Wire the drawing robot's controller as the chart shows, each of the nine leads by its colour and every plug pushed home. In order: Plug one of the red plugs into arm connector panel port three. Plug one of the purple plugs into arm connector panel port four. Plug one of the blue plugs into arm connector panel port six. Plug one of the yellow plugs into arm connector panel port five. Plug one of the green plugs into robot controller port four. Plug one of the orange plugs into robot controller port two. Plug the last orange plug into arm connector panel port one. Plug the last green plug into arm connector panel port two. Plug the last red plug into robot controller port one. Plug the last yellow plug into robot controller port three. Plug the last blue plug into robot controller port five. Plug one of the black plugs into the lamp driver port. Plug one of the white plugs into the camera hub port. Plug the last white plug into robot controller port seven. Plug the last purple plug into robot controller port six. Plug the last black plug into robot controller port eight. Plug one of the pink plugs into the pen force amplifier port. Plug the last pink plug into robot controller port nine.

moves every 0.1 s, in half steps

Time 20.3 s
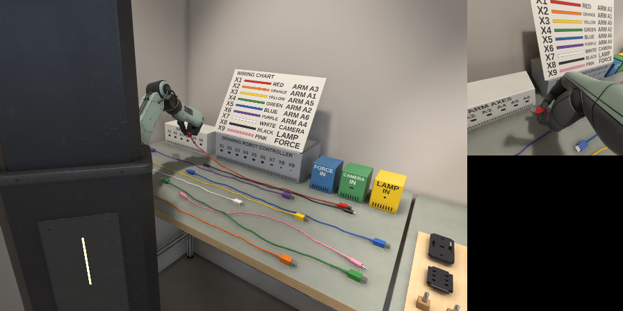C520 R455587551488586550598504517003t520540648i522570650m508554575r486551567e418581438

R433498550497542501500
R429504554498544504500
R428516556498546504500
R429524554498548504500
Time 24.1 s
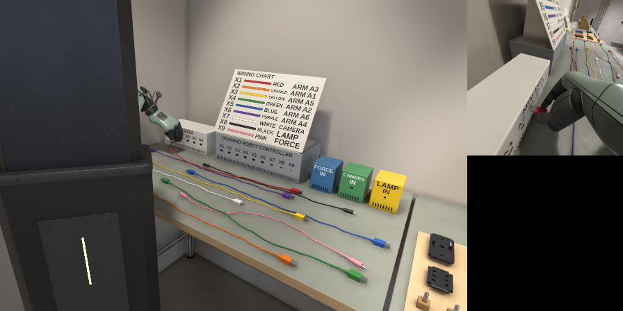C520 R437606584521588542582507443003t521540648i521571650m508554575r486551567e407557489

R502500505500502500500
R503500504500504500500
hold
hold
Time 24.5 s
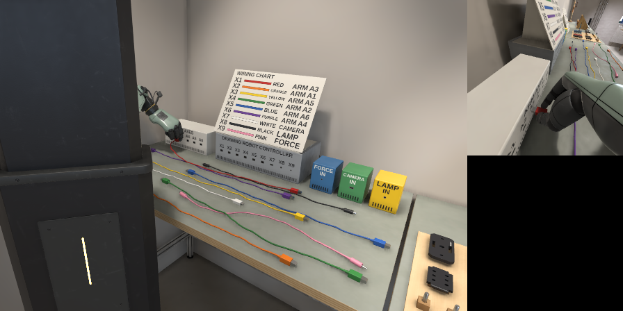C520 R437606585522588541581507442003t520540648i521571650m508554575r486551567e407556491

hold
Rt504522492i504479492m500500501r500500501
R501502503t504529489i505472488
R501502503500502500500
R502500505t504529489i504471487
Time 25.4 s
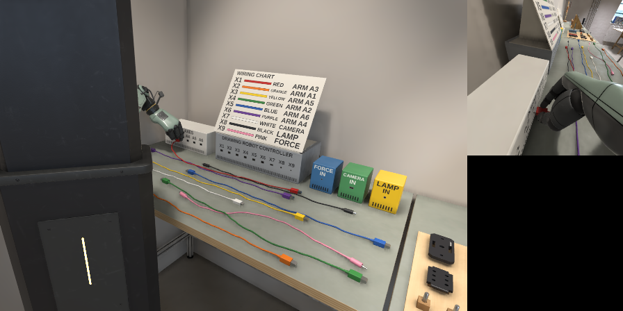C520 R438606586525589539577506437001t518542648i523571650m508554576r486551568e407552495

R505502518502508501500
R505504518502508501500
R506504519500506500500t509528489i505471487m500500499
R505504521500506500500
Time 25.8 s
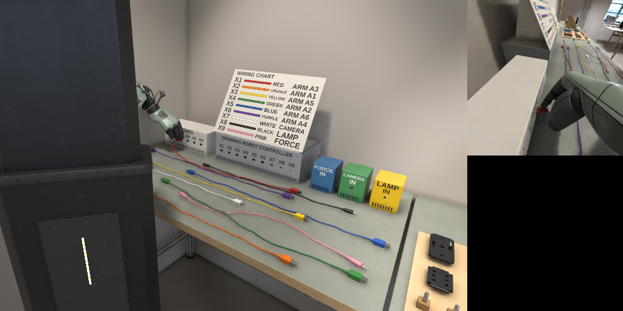C520 R438606588527589537573506432001t518543647i523571650m508554576r486551567e406547499

R505504522502506501500t505527489i505469486
R505502522502504501500
hold
R505504518
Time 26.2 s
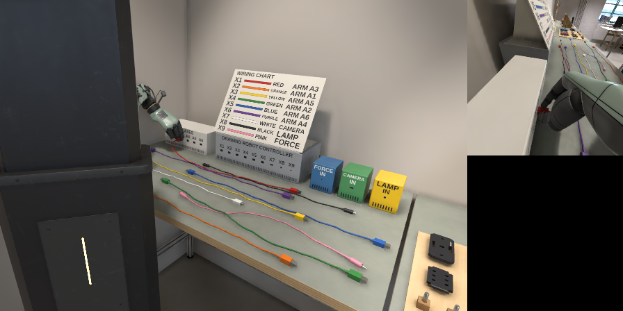C520 R438606588529589536571506429000t516544647i522572650m508554575r486551567e406543503

hold
hold
R500502509t503513496i502483495
R497502501502500501500t501500500i500499500
R497502501t500499500i500500499
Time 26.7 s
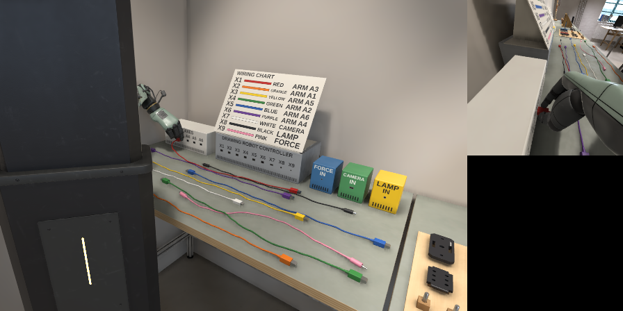C520 R438606588529589537570507429002t516543647i521573651m508554575r486551567e406544502

R497502501i500500499
Rt500499500i500500499
hold
R497500501t500496500i500503500
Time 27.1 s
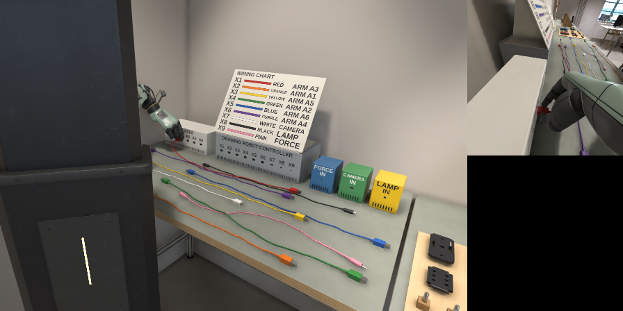C520 R438606588528589537570507429004t516541647i521575650m508554575r486551567e406544502

Ri500503500
R499494497500496500500t501495500i500504500m500500502r500499502
R498484495500492500500t502494501i499504500m500499507r500498506
R496478489500486500500t503495501i499502500r500497508
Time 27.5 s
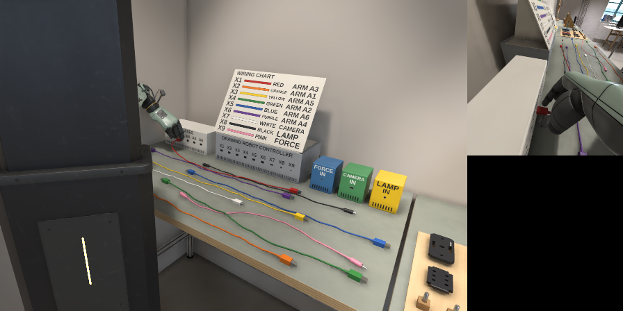C520 R437604588527589538573507432012t516536647i521580650m508553578r486550570e406547500

R495472487501478498500t502496501m500500507r500498508
R495472484501472498500t502498501m500500503r500499506
R494472481501468498500m500500503r500500504
R492472480501464498500m500500503
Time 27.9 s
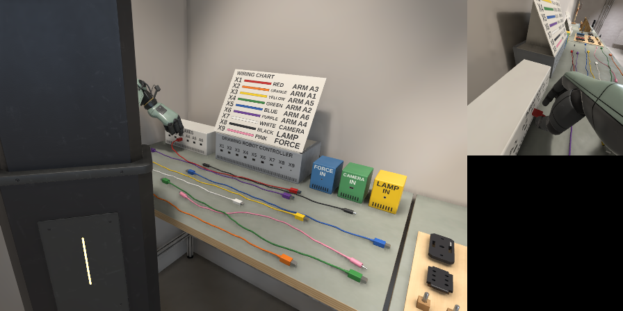C520 R435598585519588543585507448016t519532649i520581650m508553584r486548578e407558489

R491472478504460497500
R487474476504454497500m500500503
R485480472502448496500
R482490473502446496500m500500502
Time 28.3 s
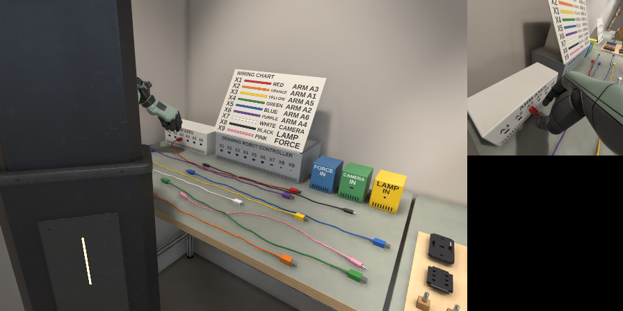C520 R432592580504588548598506481016t519532649i520581650m508552588r486548579e409568473

R479504474504444497500m500500502
R476514477504444497500
R473522478503444499500
R472526480503442499500
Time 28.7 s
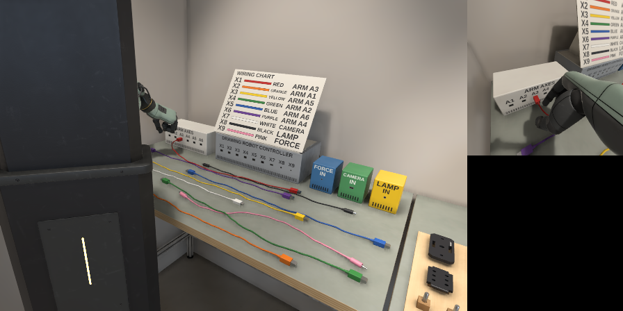C520 R425594575485587547597504524016t519532649i520581650m508552590r486548579e412576457

R472528480504442500500
R476532481504444500500
R482536487503446499500
R490538493503450499500
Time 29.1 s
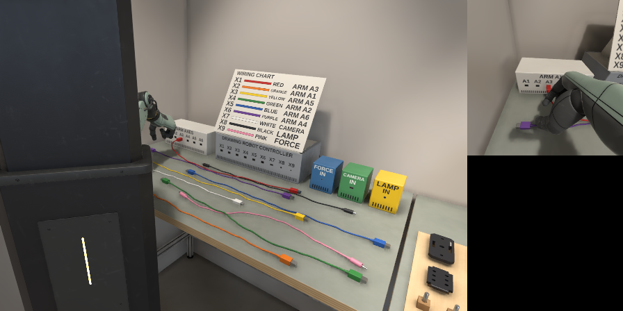C520 R419601570468587538578502563016t519532649i520581650m508552590r486548579e415579445

R496540498503456499500
R500534500503466499500
R502526501502478501500
R502516501502490501500
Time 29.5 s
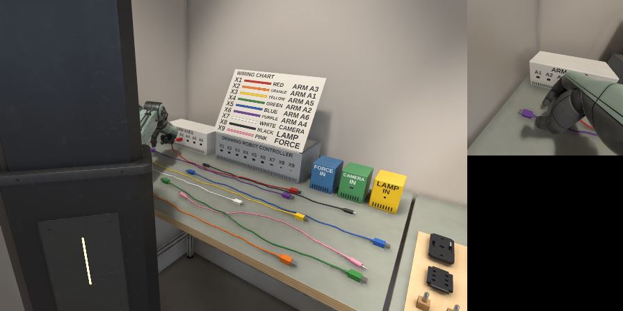C520 R418608570459586529559500581016t519532649i520581650m508552590r486548579e417580443

hold
hold
hold
hold
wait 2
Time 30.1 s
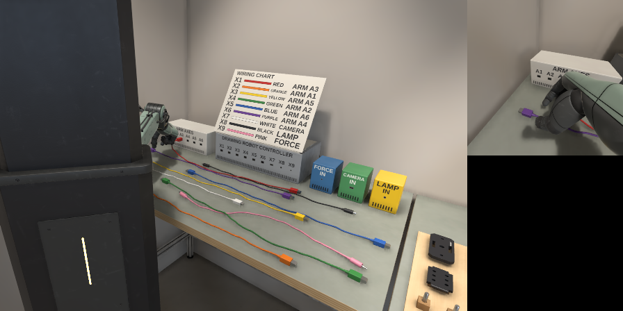C520 R418609570459586529558500582016t519532649i520581650m508552590r486548579e417580442

R488504507t500502500i500499500
R477508515t500506499i500495499m500500498r500500499
R467512522498500499500t500501500i500499500m499500500r500500501
R463516526
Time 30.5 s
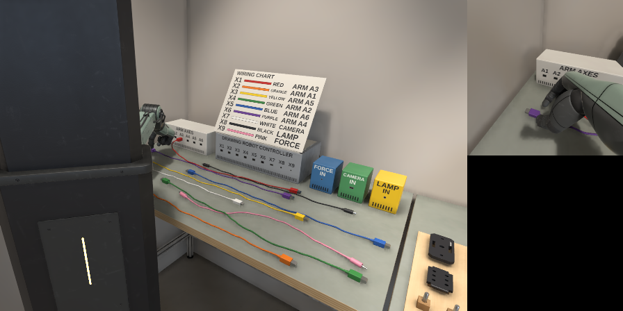C520 R413611574459587529558500582012t519535649i521579650m508552589r486548579e417579445

R472520520m500500501
R487522509
R496520503
R500520500
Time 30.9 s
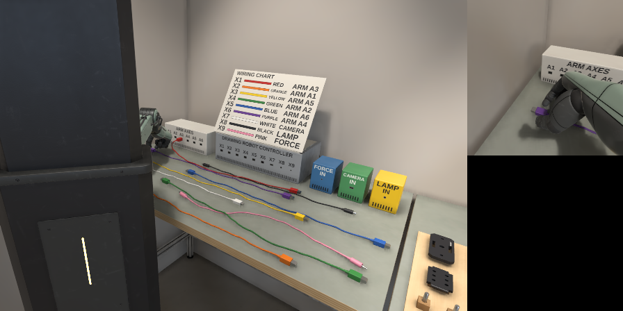C520 R410616576459587529558500582014t519533649i521580650m508552590r486548580e416579447

R501512498500502500500
hold
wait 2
Rt499502500i500499500
R499502502t499506500i500495500
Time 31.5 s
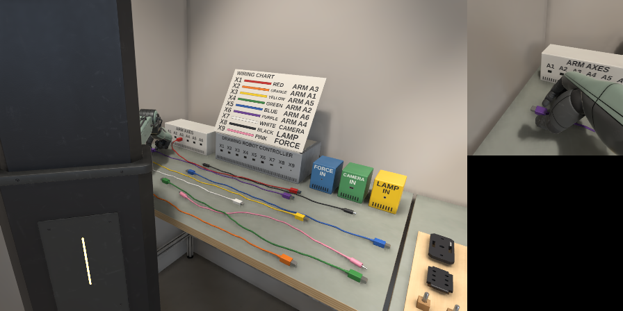C520 R410617575459587529558500581013t520534649i521579650m508552590r486548580e416579447

hold
Rt499506500i500495500
Rt499506499i500495500
Rt499506499i501495500
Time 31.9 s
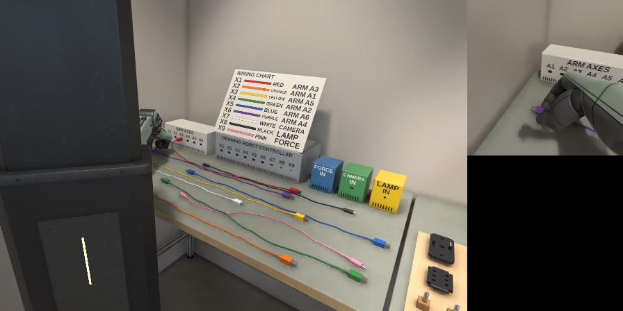C520 R410617576459587529558500581004t520540649i521573650m508552590r486548580e416579447

Rt499502499i500499499
Rt500508498i501493498m500500499r500500498
Rt500514496i502487496m500499496r500500496
Rt501518494i503483494
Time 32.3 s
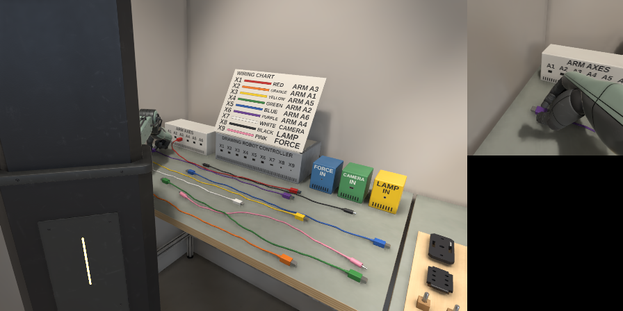C520 R410617576459587529558500581002t521541649i521572650m508552587r486548577e416579447

Rt501518494m500500496r500500496
Rt501518494i503483494m500500496r500500497
Rm500500496r500500497
Rm500500496r500501497
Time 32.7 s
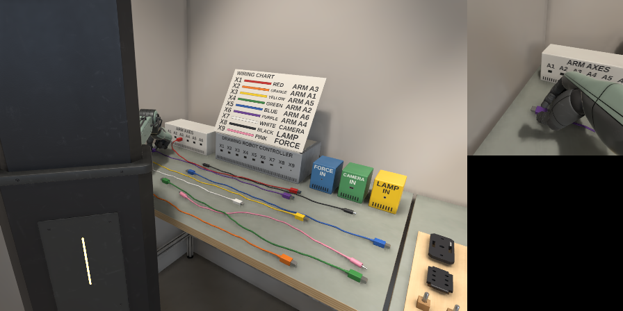C520 R410617576459587529558500581001t521541649i522572650m508552582r486548573e416579447

hold
R500500500m500500496r500501497
R500488500500504500500
R498474499500508500500t501515495i502486495m500501497r500501497
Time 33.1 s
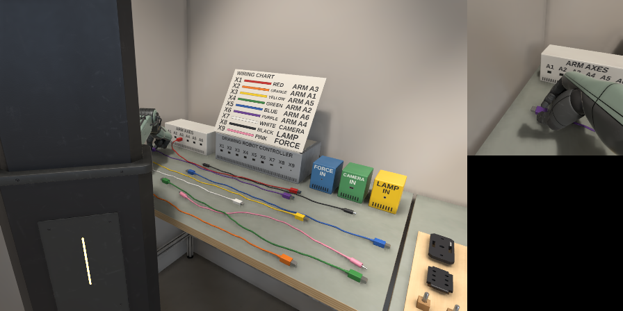C520 R410615576460587530560501580001t520542649i522572650m508552578r486550570e416579447

R498460499500518500500t501510497i501491497m500501498
R497452496500530500500t501508498i501492498m500501498r500501498
R500448496500542500500t500509497i501490497m500501499r500502499
R505450494498550499500t501511497i502488497
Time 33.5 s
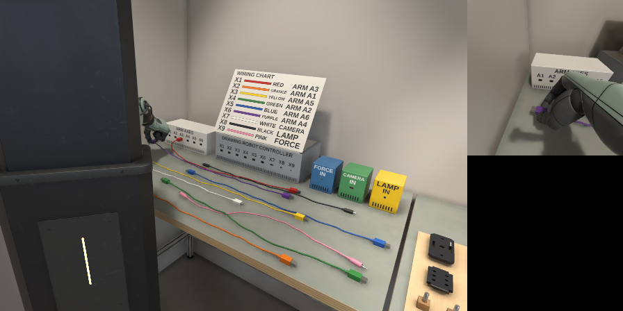C520 R411605575469587539579501562003t520541648i521573650m508554576r486552567e414579447

R515460492498554499500t501513496i502486496
R525472490498554499500t502515495i503485495
R536486486498556499500t502517495i502483494
R545496482498556499500
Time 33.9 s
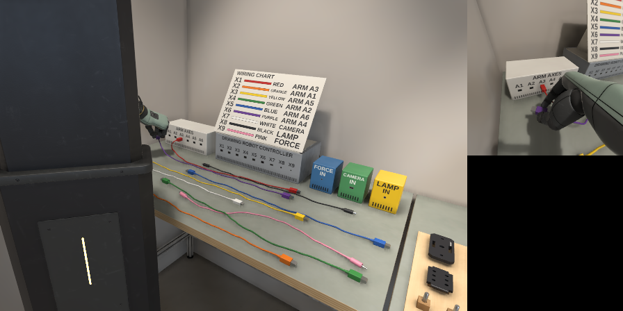C520 R418600572487587548597501524002t520542649i521572650m508554576r486552567e410577452

R547500481499556497500i503483494
R549500482499556497500t502518494
R548502484498556499500
R548504488498556499500
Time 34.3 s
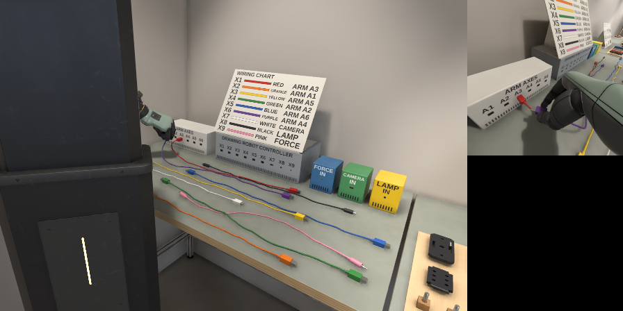C520 R430600568508587549598501482002t520542649i522572650m508554576r486552567e408575459

R545508500496556498500
R539512510496554498500
R535518524498548499500
R530522530498538499500
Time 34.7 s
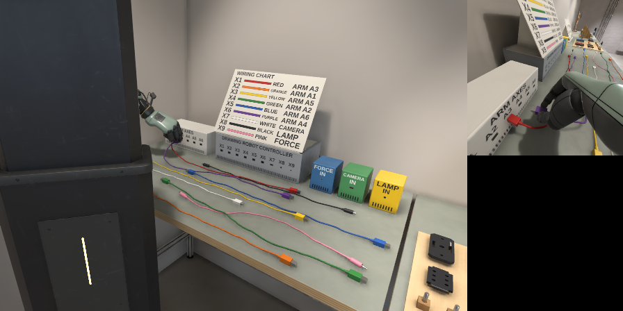C520 R439603571527587541584500446002t520542649i522572650m508554576r486552567e407568475

R523518529498526499500
R517514524499516502500t503517494
R509508513
hold
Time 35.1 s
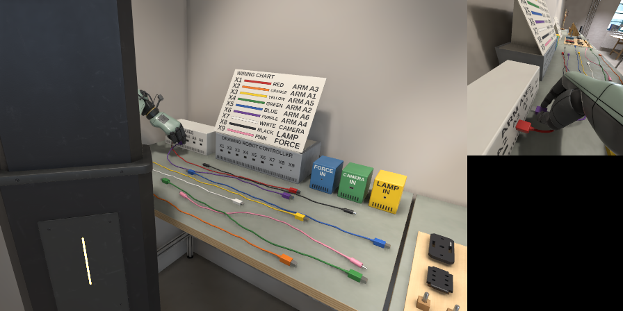C520 R442606576531588538578500438002t520542648i522572650m508554576r486552567e408561485

Rt503514496i502485495
Rt502509498i500490497
Rt502507498i500492497
hold
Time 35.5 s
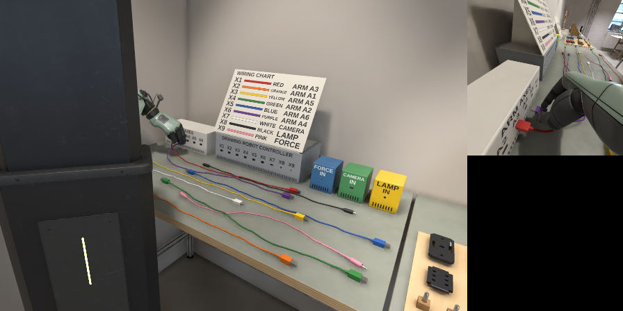C520 R442606575530588538578500438003t521541649i521572650m508554576r486552567e408561485

Rt501509498
Ri501493498
hold
hold
hold
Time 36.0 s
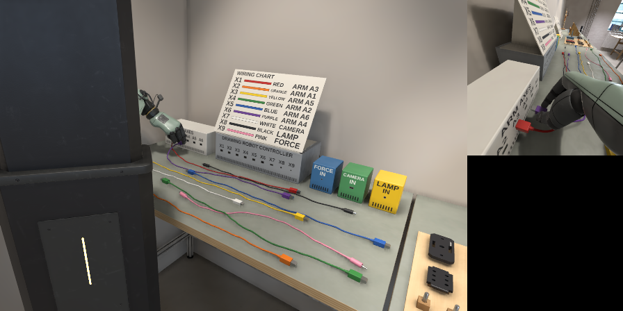C520 R442606575530588538578500438003t521541649i521573650m508554576r486552567e408561485

hold
R503498504497496501500
R507498508496492500500
R508498511495490502500t501507498
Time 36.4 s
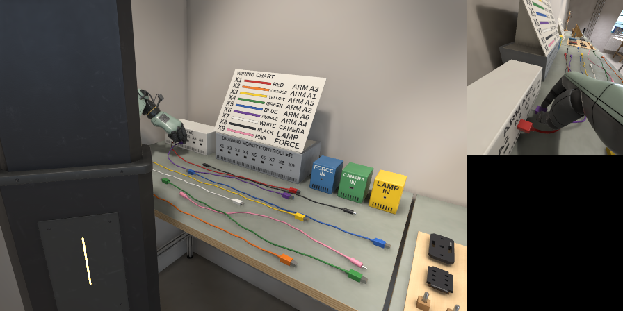C520 R443606577528589537581499441003t521541649i521573650m508554576r486552567e408561485

R509500509495490502500
R507500508497494501500t500507498r500499500
R504500504
R504498504m500500501
